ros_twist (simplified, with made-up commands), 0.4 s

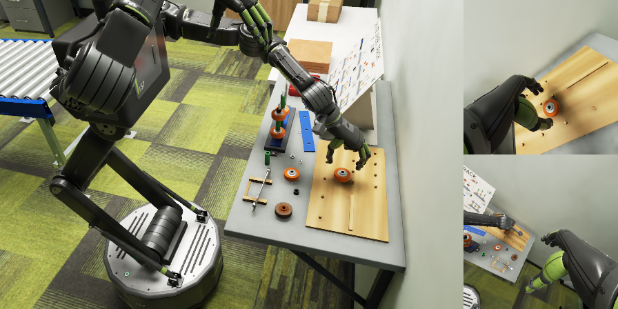R 405 -136 1281, 0 0 -100, 100 0 0, 96, tips 15 -12 123, 21 106 124, 4 106 125, -13 107 122, -28 104 102. L 675 3 875, 0 0 -100, -100 0 0, 64, tips 15 -8 125, 23 -86 126, 6 -86 125, -10 -40 66, -21 -39 60. Base. Camera 595 -816 1599, -22 71 -67, 96 27 -3

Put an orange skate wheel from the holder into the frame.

right_twist: {linear: {x: 0.000, y: 0.000, z: 0.000}, angular: {x: 0.00, y: 0.00, z: 0.00}}
right_gripper: {position: 0.096}
right_thumb: {thumb_x: 0.000, thumb_y: 0.000, thumb_z: 0.000}
right_index: {index_x: 0.000, index_y: 0.000, index_z: 0.000}
right_middle: {middle_x: 0.000, middle_y: 0.000, middle_z: 0.000}
right_ring: {ring_x: 0.000, ring_y: 0.000, ring_z: 0.000}
right_little: {little_x: 0.000, little_y: 0.000, little_z: 0.000}
left_twist: {linear: {x: 0.003, y: 0.008, z: -0.079}, angular: {x: 0.00, y: 0.00, z: 0.00}}
left_gripper: {position: 0.064}
left_thumb: {thumb_x: 0.000, thumb_y: 0.000, thumb_z: 0.000}
left_index: {index_x: 0.000, index_y: 0.000, index_z: 0.000}
left_middle: {middle_x: 0.000, middle_y: 0.000, middle_z: 0.000}
left_ring: {ring_x: 0.000, ring_y: 0.000, ring_z: 0.000}
left_little: {little_x: 0.000, little_y: 0.000, little_z: 0.000}
cmd_vel: {linear: {x: 0.000, y: 0.000}, angular: {z: 0.000}}
